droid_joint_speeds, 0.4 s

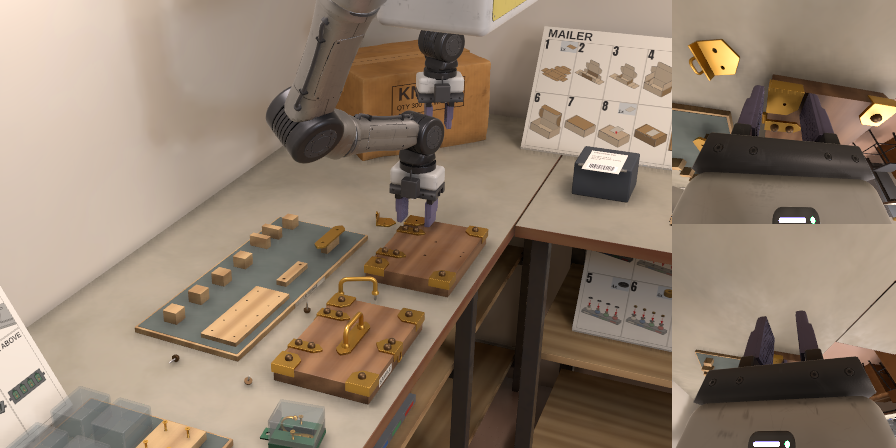R joints 29 80 -93 122 36 -48 -55, 197 -400 948, 0 0 -100, -86 -50 0, 30. L joints 29 -7 -111 79 30 -76 -160, 135 -147 842, 0 -1 -100, -100 -5 0, 46. Torso joints 586. Base. Camera -539 1464 1648, 42 -80 -43, -89 -46 -1

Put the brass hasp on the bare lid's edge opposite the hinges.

[-0.03, -0.05, 0.03, 0.00, -0.03, -0.04, 0.21, 0.47, 0.02, 0.02, 0.01, 0.07, 0.01, -0.04, 0.02, 0.51, 0.000, 0.000, 0.000, 0.000]
